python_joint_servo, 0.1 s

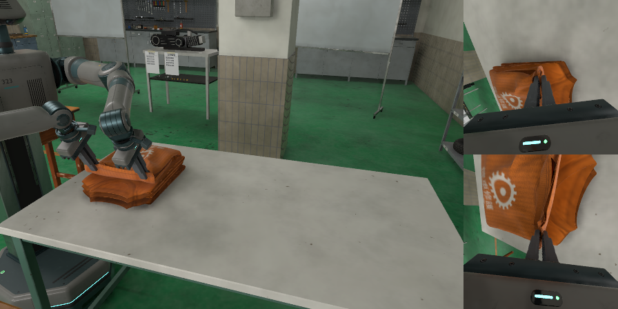R joints 86 36 -90 116 -82 64 -117, 501 -25 104, -12 45 -88, 21 -86 -47, 8. L joints 95 -10 -114 44 100 -103 64, 698 20 103, -12 46 -88, 21 -86 -47, 6. Torso joints 655. Base. Camera 1438 -698 627, -44 80 -41, 87 49 1
right.servo_j([1.495, 0.632, -1.570, 2.023, -1.428, 1.118, -2.042])
right.gripper.move(0.008)
left.servo_j([1.665, -0.171, -1.983, 0.762, 1.739, -1.791, 1.109])
left.gripper.move(0.006)
torso.move(0.655)
base.move(0.000, 0.000, 0.000)

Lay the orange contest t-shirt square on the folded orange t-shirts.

right.servo_j([1.493, 0.628, -1.577, 2.020, -1.437, 1.123, -2.038])
right.gripper.move(0.005)
left.servo_j([1.663, -0.160, -1.978, 0.783, 1.738, -1.777, 1.122])
left.gripper.move(0.004)
